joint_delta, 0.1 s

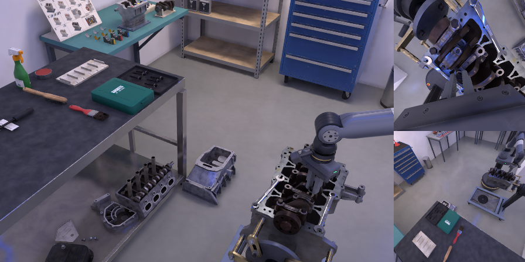R joints -19 44 60 0 75 140, 581 179 1031, 0 0 -100, 86 -51 0, 16. Torso joints 530. Base. Camera 525 1099 1864, 36 -72 -60, -89 -45 2

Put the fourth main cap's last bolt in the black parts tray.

R500500500500500500484
